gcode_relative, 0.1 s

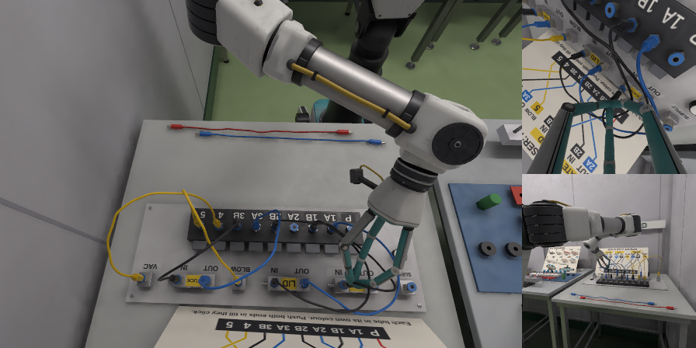R 719 -218 109, 60 -30 -74, 10 95 -31, 0, tips 0 -4 200, 3 4 201, -5 4 201. Base. Camera 762 -381 654, -43 0 -90, 3 100 -1

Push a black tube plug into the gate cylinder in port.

G91 G1 X0.0 Y-0.1 Z-1.0 A0.0 B0.0 C0.0 S7.0
